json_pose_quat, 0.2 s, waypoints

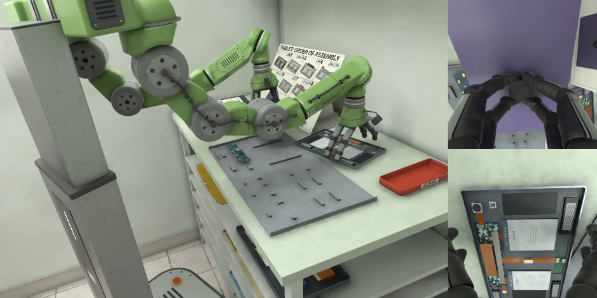R 599 -407 15, 0 0 -100, -99 15 0, 126, tips 18 -96 132, 18 96 133, -18 96 133, -18 -95 133. L 551 -103 104, 1 -7 -100, 85 -53 4, 4, tips 21 6 144, 18 -14 143, -18 -7 146, -18 3 146. Base. Camera -306 -848 540, 58 68 -45, 72 -68 -12
{"right": {"position": [0.599, -0.407, 0.015], "rotation": [0.001, -0.652, 0.758, 0.000], "gripper": 0.126, "thumb": [0.018, -0.096, 0.132], "index": [0.018, 0.096, 0.133], "middle": [-0.018, 0.096, 0.133], "ring": [-0.018, -0.095, 0.133]}, "left": {"position": [0.551, -0.103, 0.104], "rotation": [0.030, 0.875, 0.483, -0.013], "gripper": 0.004, "thumb": [0.021, 0.006, 0.144], "index": [0.018, -0.014, 0.143], "middle": [-0.018, -0.007, 0.146], "ring": [-0.018, 0.003, 0.146]}, "base": [0.000, 0.000, 0.000]}

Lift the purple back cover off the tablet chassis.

{"right": {"position": [0.599, -0.405, 0.016], "ring": [-0.018, -0.096, 0.132]}, "left": {"position": [0.551, -0.104, 0.104], "gripper": 0.000, "thumb": [0.018, -0.012, 0.134], "index": [0.018, 0.008, 0.132], "middle": [-0.018, 0.028, 0.124], "ring": [-0.018, -0.030, 0.123]}}
